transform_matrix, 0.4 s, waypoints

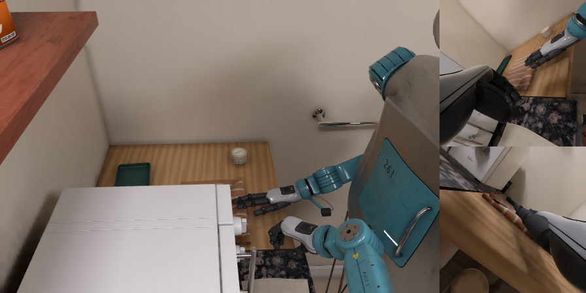R 318 -236 884, 44 1 -90, 90 -8 44, 30, tips 56 104 75, 27 144 97, 4 153 102. L 316 -39 1000, 16 -19 -97, -63 73 -25, 18, tips 15 -31 125, 21 -63 126, 4 -63 125. Base. Camera 542 472 1704, -10 -79 -60, -99 13 0
right matrix: 0.065 0.896 0.438 0.318 0.997 -0.077 0.010 -0.236 0.042 0.436 -0.899 0.884; gripper: 0.030; thumb: 0.056 0.104 0.075; index: 0.027 0.144 0.097; middle: 0.004 0.153 0.102
left matrix: -0.760 -0.630 0.160 0.316 -0.650 0.735 -0.194 -0.039 0.005 -0.251 -0.968 1.000; gripper: 0.018; thumb: 0.015 -0.031 0.125; index: 0.021 -0.063 0.126; middle: 0.004 -0.063 0.125
base: 0.000 0.000 0.000

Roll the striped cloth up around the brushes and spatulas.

right matrix: 0.066 0.897 0.437 0.317 0.997 -0.078 0.008 -0.235 0.041 0.435 -0.899 0.880; index: 0.027 0.143 0.097
left middle: 0.004 -0.064 0.125
